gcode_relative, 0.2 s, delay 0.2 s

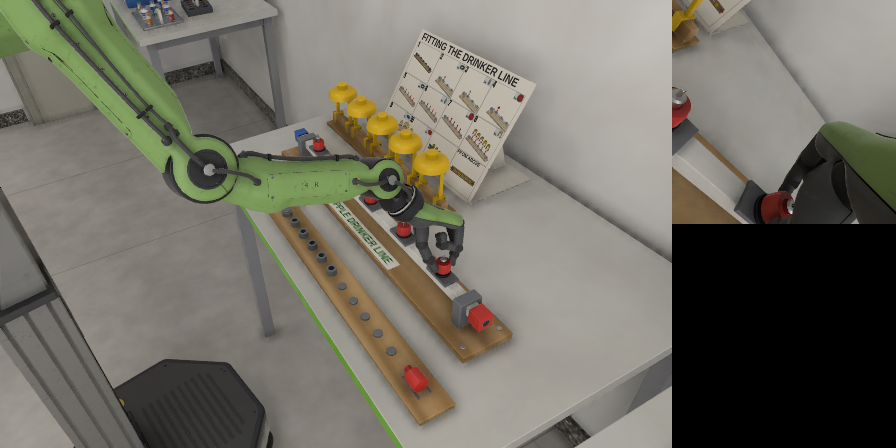R 514 -474 101, -9 -33 -94, 97 -25 0, 10, tips 14 29 124, 15 65 125, 7 44 63, -10 42 56. Base. Camera -48 -939 786, 45 63 -63, 78 -62 -7

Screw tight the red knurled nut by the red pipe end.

G91 G1 X0.2 Y-0.8 Z0.2 A3.1 B-1.5 C-5.7 S0.0
